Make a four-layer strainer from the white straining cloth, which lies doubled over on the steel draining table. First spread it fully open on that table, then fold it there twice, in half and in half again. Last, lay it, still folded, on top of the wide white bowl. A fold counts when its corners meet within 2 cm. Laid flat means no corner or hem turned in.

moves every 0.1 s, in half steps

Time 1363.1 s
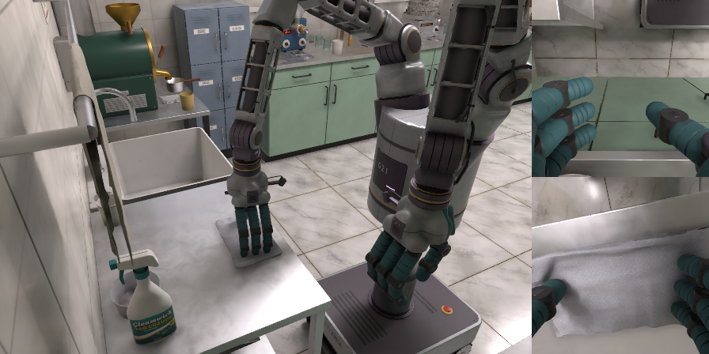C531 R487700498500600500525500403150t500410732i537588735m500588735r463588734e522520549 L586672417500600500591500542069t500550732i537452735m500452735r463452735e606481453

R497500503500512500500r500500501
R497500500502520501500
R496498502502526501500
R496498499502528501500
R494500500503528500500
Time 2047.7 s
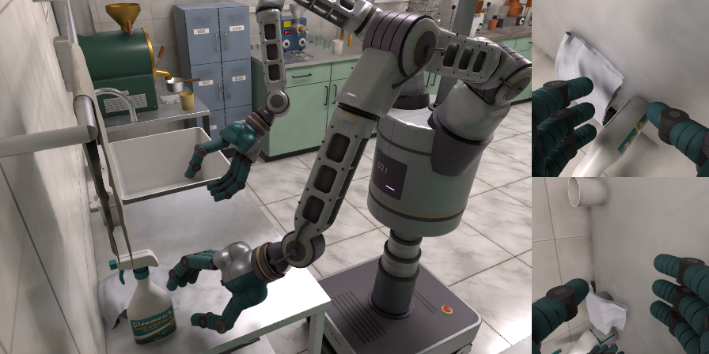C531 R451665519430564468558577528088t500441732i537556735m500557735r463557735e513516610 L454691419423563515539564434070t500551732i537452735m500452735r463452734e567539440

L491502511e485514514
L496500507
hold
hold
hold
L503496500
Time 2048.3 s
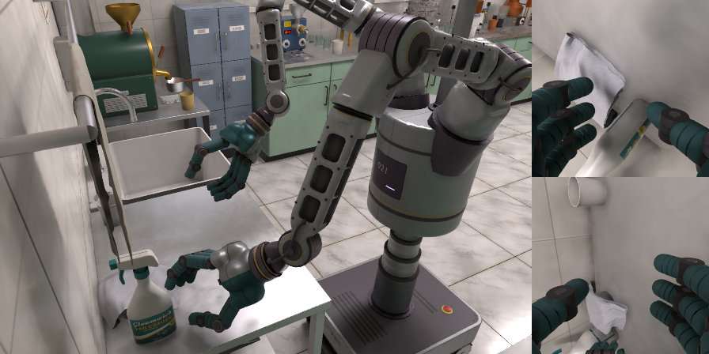C531 R450665519430564468558577528088t500441732i537556735m500557735r463557735e513516610 L452691420423563514539564434070t500551732i537452735m500452735r463452734e565540441

L503496500
R503498500 L504496498
hold
R503496500
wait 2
L496490507505490497500t500503500i500497500m500497500r500497500
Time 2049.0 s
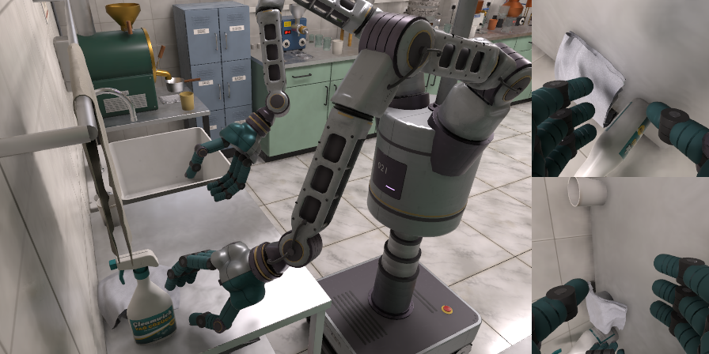C531 R451665519430564468558577528088t500441732i537556735m500557735r463557735e513516610 L453691419423563514540564434070t500551732i537452735m500452735r463452734e565540441

L491486513510480495500t500508500i500491500m500491500r500491500
L486482519512476495500t500509500i500490500m500490500r500490500
L486486519512478495500i500493500m500493500
L484486515511480494500t500504500
L485488514511480494500
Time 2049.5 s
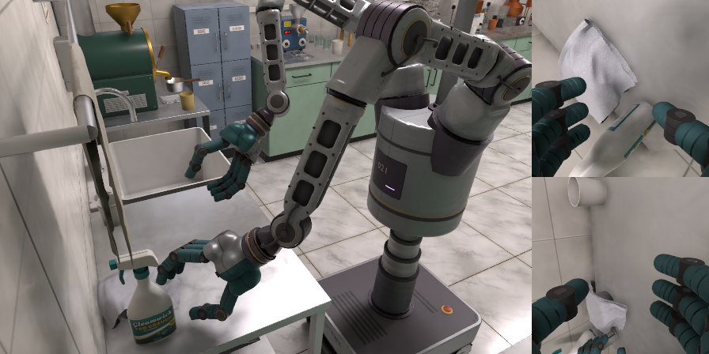C531 R451665519430564468558577528088t500441732i537556735m500557735r463557735e513516610 L449689423425566506555568451088t500559732i537443735m500443735r463443734e564535445

L484486512510482495500
L485490514507486495500
R503496500 L485490514505488497500
L485492514504490498500
L484494512503492500500
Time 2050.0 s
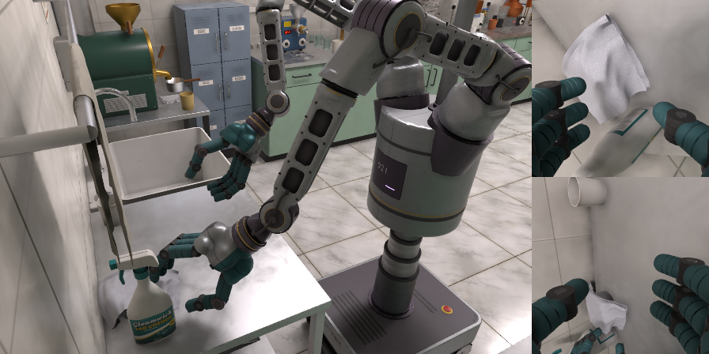C531 R451665519430564468558577528088t500441732i537556735m500557735r463557735e513516610 L444687426426568501563569463089t500560732i537443735m500443735r463443734e563532450

L484494512503496500500
L482496511
L482496508
L480498511
L480500511
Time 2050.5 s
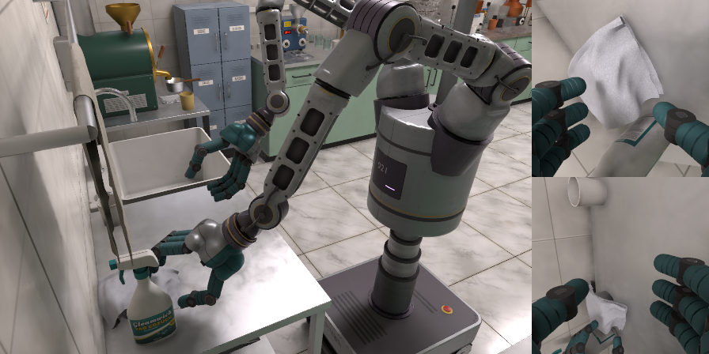C531 R451665519430564468558577528088t500441732i537556735m500557735r463557735e513516610 L438687429427568501563569464089t500560732i537443735m500443735r463442734e561534451

L480502511
L481500510
L483500507
L489500504
L493502502
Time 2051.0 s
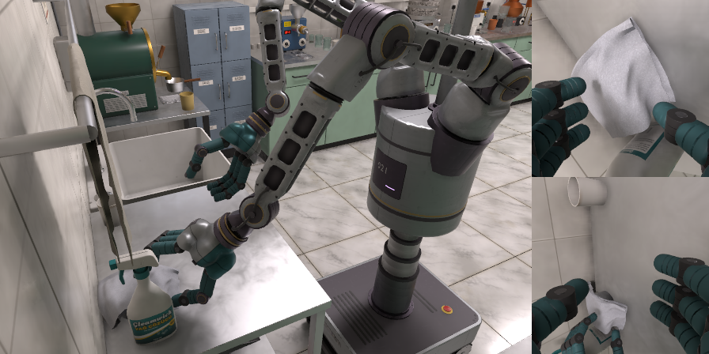C531 R451665519430564468558577528088t500441732i537556735m500557735r463557735e513516610 L433689431427568501563569464089t500560732i537443735m500443735r463442734e559537453

L497504500
L500504500
L501500498
hold
L503496500
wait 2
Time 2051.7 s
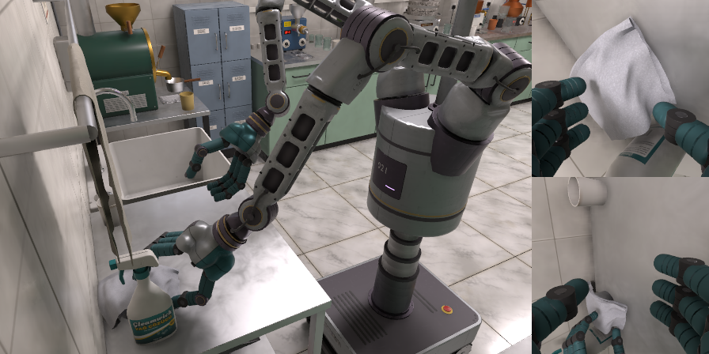C531 R451665519430564468558577528088t500441732i537556735m500557735r463557735e513516610 L433690431427568501563569464089t500560732i537443735m500443735r463442734e558539453

L500500500
L499504502
L500506500
L501504498
L503502500
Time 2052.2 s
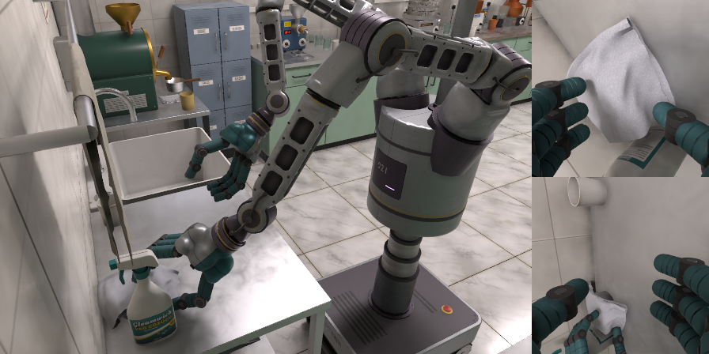C531 R451665519430564468558577528088t500441732i537556735m500557735r463557735e513516610 L432692431427568501563569464089t500560732i537443735m500443735r463442734e558541452

L503500503
hold
hold
L503500500t500501500
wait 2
Lt500502501
Lt500503501
L500498500
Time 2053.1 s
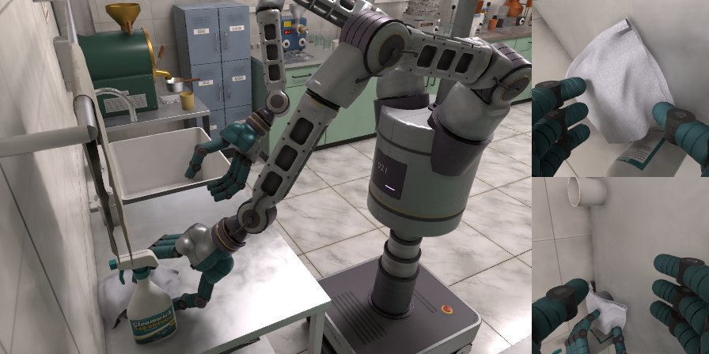C531 R451665519430564468558577528088t500441732i537556735m500557735r463557735e513516610 L432692431427568501563569464088t500559732i537443735m500443735r463442734e558541453

L497498497
L495498496
L494498498t500503500
L494498498
L493498496
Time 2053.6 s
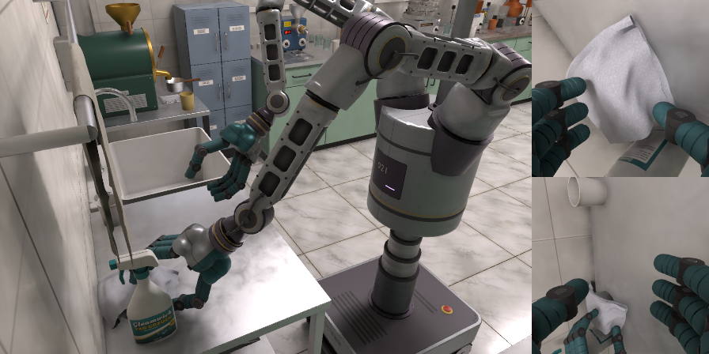C531 R451665519430564468558577528088t500441732i537556735m500557735r463557735e513516610 L431692430427568501564569464089t500560732i537443735m500443735r463442734e558542451

L493498496t500503500
L493498499
L494498498t500504500
L495498496
Lt500503501
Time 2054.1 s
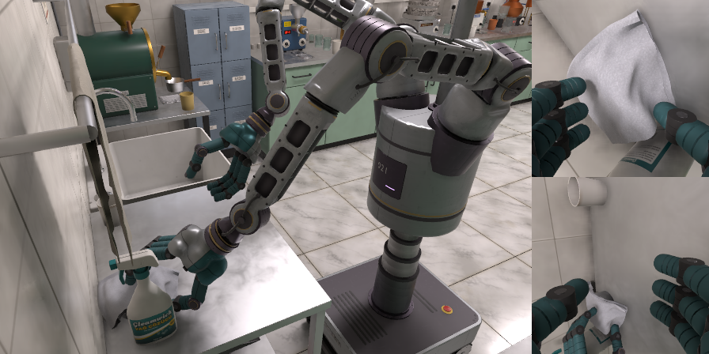C531 R451665519430564468558577528088t500441732i537556735m500557735r463557735e513516610 L428692429427568501564569464090t500561732i537443735m500443735r463442734e558544450

hold
hold
L505500504
L507500504
L512500505
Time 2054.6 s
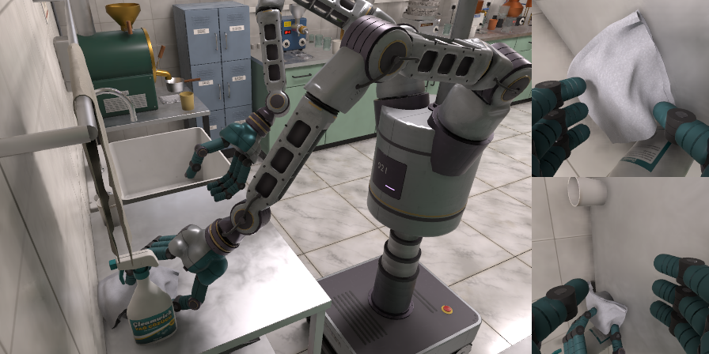C531 R451665519430564468558577528088t500441732i537556735m500557735r463557735e513516610 L429692429427568501563569464089t500560732i537443735m500443735r463442734e558543450

L513500506t500503500
L515500507
L515500507
L515498510
L515498510500500500500t500504500
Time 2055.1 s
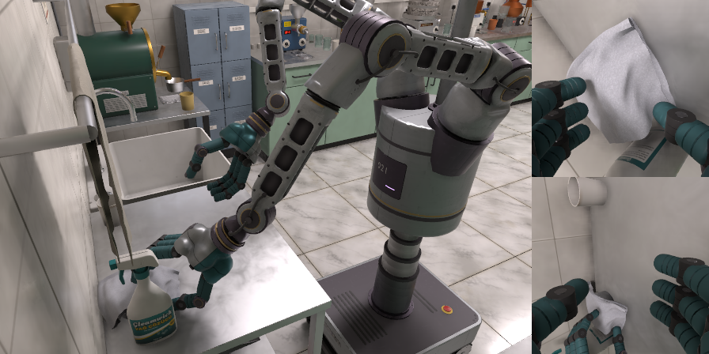C531 R451665519430564468558577528088t500441732i537556735m500557735r463557735e513516610 L432692431427568501563569464089t500560732i537443735m500443735r463442734e558541452

L515498510
L516500509
L515500507e492504512
L513498509e495502509
L515498510
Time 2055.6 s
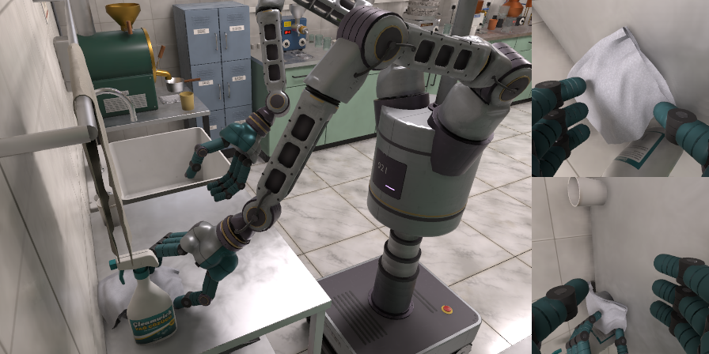C531 R451665519430564468558577528088t500441732i537556735m500557735r463557735e513516610 L435692433427568501563569464090t500561732i537443735m500443735r463442734e557539455

L516500509
L513500509
L512498508
L510498506
hold
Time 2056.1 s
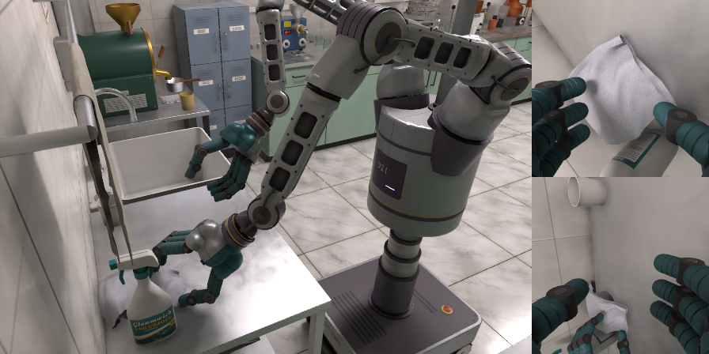C531 R451665519430564468558577528088t500441732i537556735m500557735r463557735e513516610 L438692434427568500563569464090t500561732i537443735m500443735r463442734e557537457

hold
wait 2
L504496501t500503501
L504492501
L503490503
L503486503
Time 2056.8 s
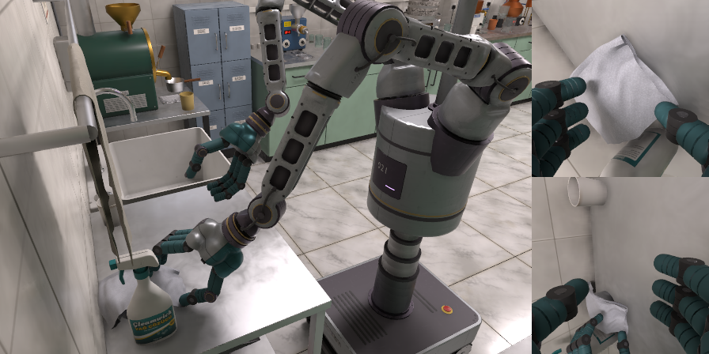C531 R451665519430564468558577528088t500441732i537556735m500557735r463557735e513516610 L438691435427568501563569464092t500563732i537443735m500443735r463442734e557536457

L504482501
L506480500t500498499
L510480498
L511480496
L508486497t500499500
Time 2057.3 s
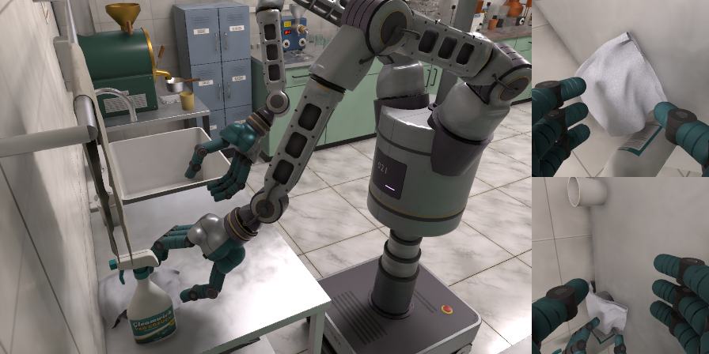C531 R451665519430564468558577528088t500441732i537556735m500557735r463557735e513516610 L440687434426568501563569464090t500561732i537443735m500443735r463442734e559532457

hold
hold
hold
L503492497494492500500t500503500i500497500m500497500r500497500
L504488493490482499500t500508500i500491500m500491500r500491500
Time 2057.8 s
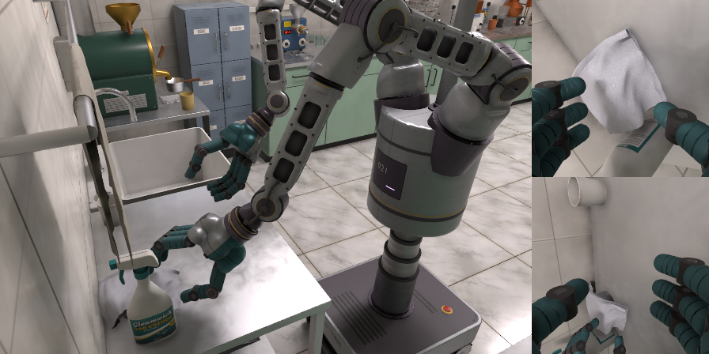C531 R451665519430564468558577528088t500441732i537556735m500557735r463557735e513516610 L440686433427568497564568465092t500562732i537441735m500441735r463441734e558531459

L500486494487478499500t500513500i500486500m500486500r500486500
R502496501 L499490492486478501500
L498490490486480501500
L498492490486480498500
L498492490486482498500
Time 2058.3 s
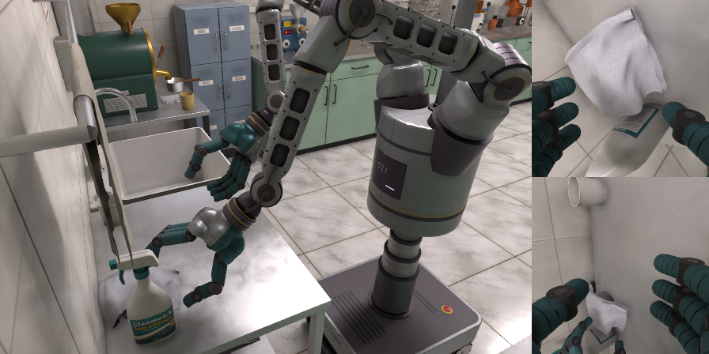C531 R450665519430564468558577528088t500441732i537556735m500557735r463557735e513516610 L439685430429567478570565470116t500573732i537429735m500429735r463429734e550531481

L497492495487484499500t500501500
L497492492489486501500
L495494493492486501500
L495496493492490501500
L494494495493492502500
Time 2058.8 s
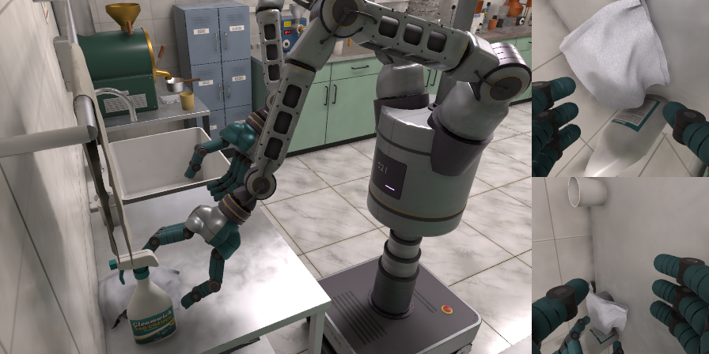C531 R450665519430564468558577528088t500441732i537556735m500557735r463557735e513516610 L437684428432565467573563473117t500574732i537429735m500429735r463429734e546535498

L495496496
L495498496
L495502493
L494506495
L493510496
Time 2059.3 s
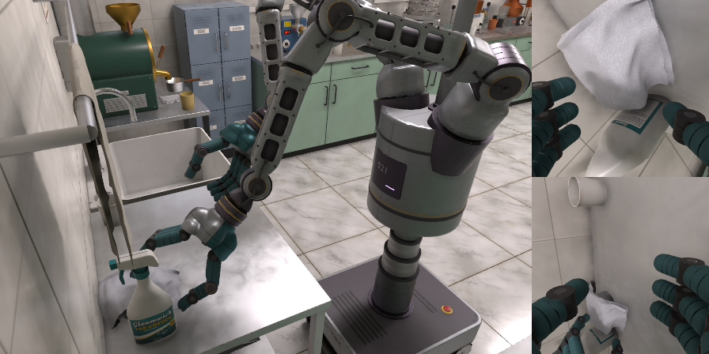C531 R450665519430564468558577528088t500441732i537556735m500557735r463557735e513516610 L435686427432564465573563474117t500574732i537429735m500429735r463429734e545538501

L493510496
L493508496
L493506496500500500500
L493504499
L491502498
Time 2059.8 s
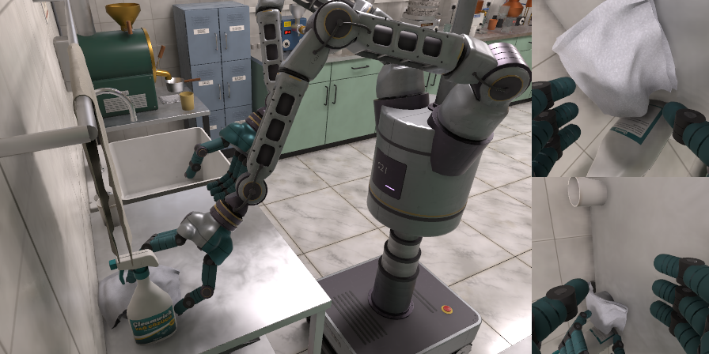C531 R450665519430564468558577528088t500441732i537556735m500557735r463557735e513516610 L432689427432565465573563474117t500574732i537429735m500429735r463429734e544542500

L490500499
L490500499
L492500501
L494498500
hold
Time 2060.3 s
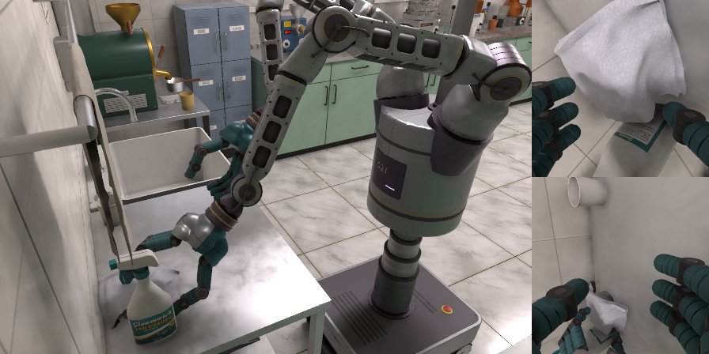C531 R450665519430564468558577528088t500441732i537556735m500557735r463557735e513516610 L430690427432565465573563474117t500574732i537429735m500429735r463429734e543545500

L503496500
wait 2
L500498500496492499500t500503500i500497500m500497500r500498500
L497498500493486499500
L493498505490484499500i500498500m500498500
R503498500 L494496500490484499500
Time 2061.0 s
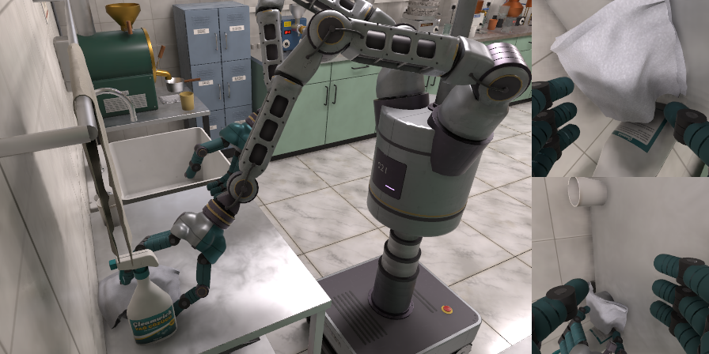C531 R450665519430564468558577528088t500441732i537556735m500557735r463557735e513516610 L429690426436564458576561477121t500576732i537426735m500426735r463427734e542550511

L494496500492484501500
L494494500492486501500
L494496500
L494496500494494500500
L494496498
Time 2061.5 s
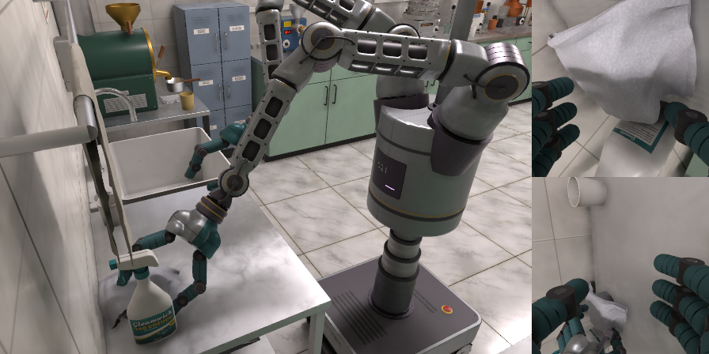C531 R450665519430564468558577528088t500441732i537556735m500557735r463557735e513516610 L427690426440562449578560482121t500576732i537426735m500426735r463427734e541560524

Re498500490 L494496500
L493496496
L494498495
L494498495
R503496500 L494496498
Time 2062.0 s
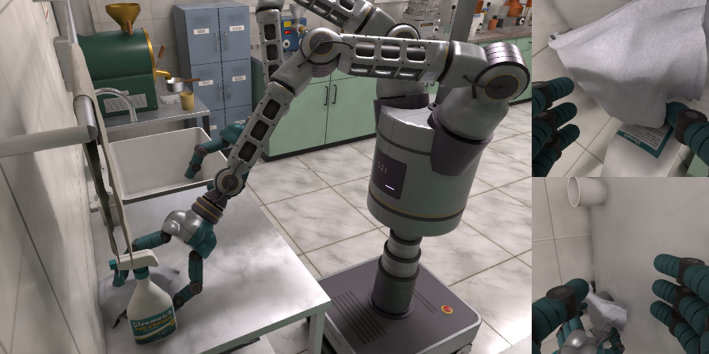C531 R450665519430564468558577528088t500441732i537556735m500557735r463557735e513516609 L424690425441562448578560482121t500576732i537426735m500426735r463427734e541563526

L496496499
L498496499
hold
hold
hold
L498496499
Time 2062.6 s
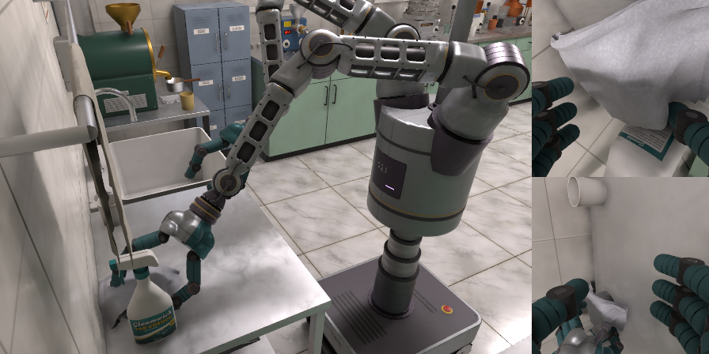C531 R450665519430564468558577528088t500441732i537556735m500557735r463557735e513516609 L423690425441562448578560482121t500576732i537426735m500426735r463427734e541564525

L494496498
L491496498
L491496498
L493496499
L493496499
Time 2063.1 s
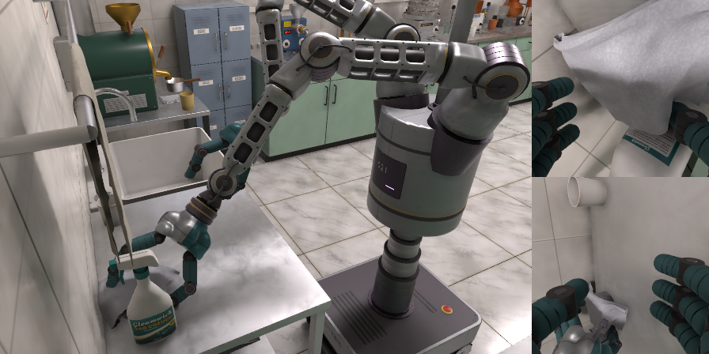C531 R450665519430564468558577528088t500441732i537556735m500557735r463557735e513516609 L421690425441562448578560482121t500576732i537426735m500426735r463427734e541566524

L492494501
L493496499
L493496499
L494498500
L496496502
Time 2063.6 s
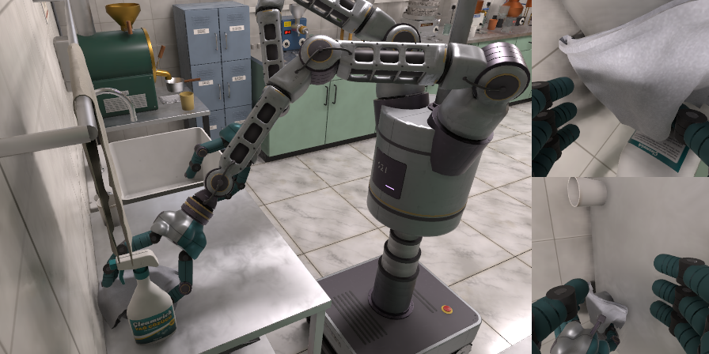C531 R450665519430564468558577528088t500441732i537556735m500557735r463557735e513516609 L418690425441562448578560482121t500576732i537426735m500426735r463427734e540568524

L497498500
L499498502
L500498500
L500498500
L503500500
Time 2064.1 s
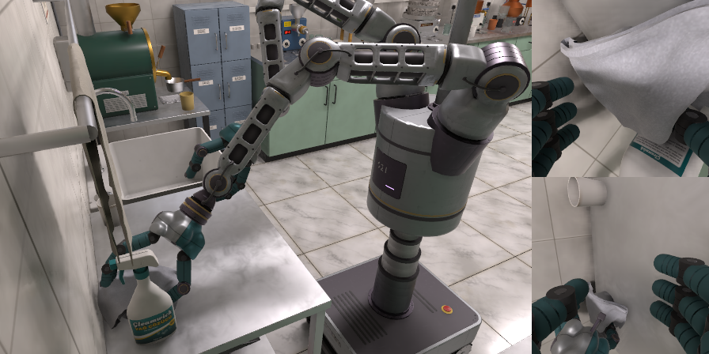C531 R450665519430564468558577528088t500441732i537556735m500557735r463557735e513516609 L417691426441562448578560482121t500576732i537426735m500426735r463427734e540569524

hold
L504500498
hold
hold
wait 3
L506500500t500501500
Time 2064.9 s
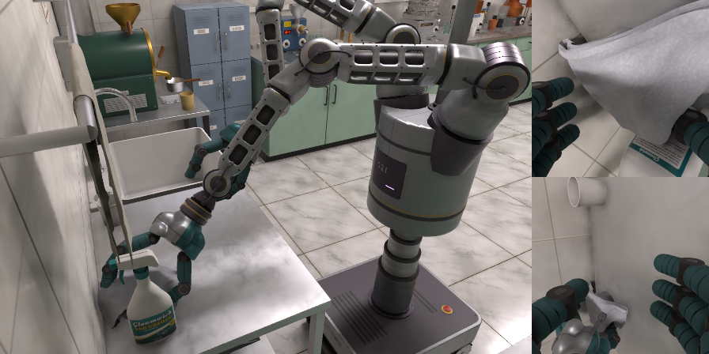C531 R450665519430564468558577528088t500441732i537556735m500557735r463557735e513516609 L417691426441562448578559482121t500576732i537426735m500426735r463427734e540570524

L507500501
L509500502t500502500
L509498502
L511498502t500503500
L511498502
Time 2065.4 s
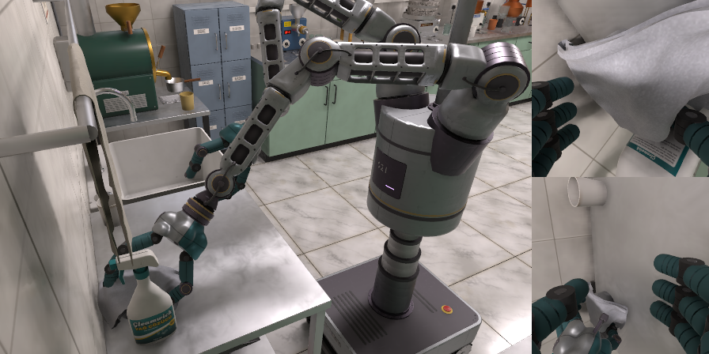C531 R450665519430564468558577528088t500441732i537556735m500557735r463557735e513516609 L418692426441561448578560481120t500575732i537426735m500426735r463427734e541569525

L510498501t500504500
L507498501
hold
L504498501t500505500
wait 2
L507500501t500505500
L509500502
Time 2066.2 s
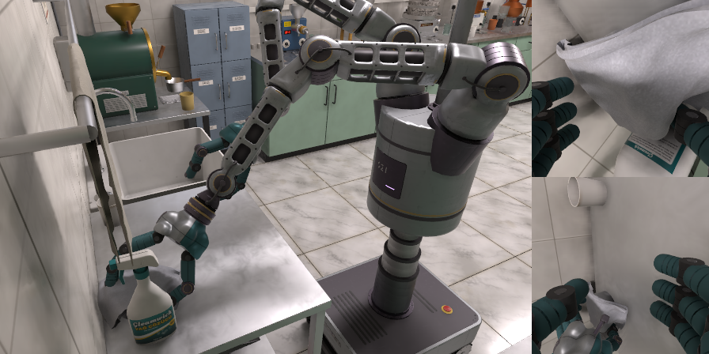C531 R450665519430564468558577528088t500441732i537556735m500557735r463557735e513516609 L419691427441561448578560481121t500576732i537426735m500426735r463427734e541568526

L511500502
L513500503t500505500
L513500503
L513500503t500506500
L513500503
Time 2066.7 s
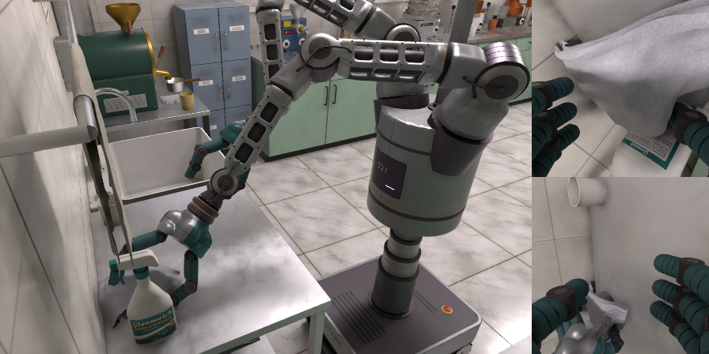C531 R450665519430564468558577528088t500441732i537556735m500557735r463557735e513516609 L421691428440561448578560481121t500576732i537426735m500426735r463427734e541567527

L511500502
L510500501
L510500501
Lt500506499
hold
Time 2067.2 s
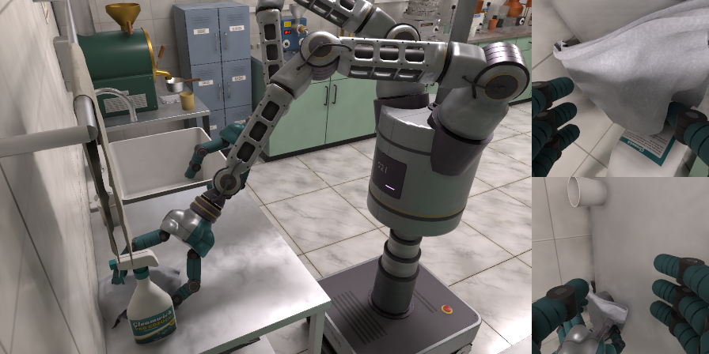C531 R450665519430564468558577528088t500441732i537556735m500557735r463557735e513516609 L423691428441561448578560481121t500576732i537426735m500426735r463427734e541566528

hold
L506500500
L510500501t500505500
L511500502
L513500503
